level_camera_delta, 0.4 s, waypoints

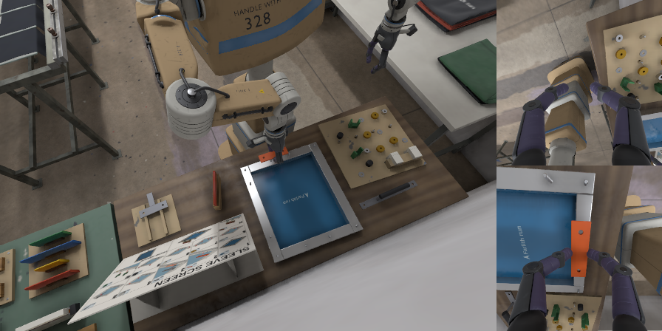R 34 741 375, 0 100 0, -34 0 94, 21, tips 0 -19 145, 0 19 146. L 395 675 687, 0 100 0, 11 0 -99, 34, tips 0 26 146, 0 -25 147. Base. Camera 836, -6 91 41, 100 7 0

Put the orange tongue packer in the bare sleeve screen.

R527525516500500499486t500512496i500481493 L500500500t500500500i500500500 B500500500
